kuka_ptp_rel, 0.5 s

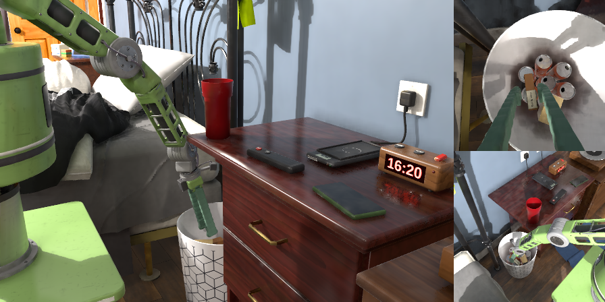R joints -19 117 34 -18 15 34, 698 189 342, 27 1 -96, 2 -100 0, 43. Torso joints 5. Camera 117 -1016 1067, 46 83 -31, 87 -48 -1

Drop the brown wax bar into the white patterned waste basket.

PTP_REL {A1 -0.01, A2 -3.82, A3 6.38, A4 -3.09, A5 -2.12, A6 3.19}
GRIP(55.8)
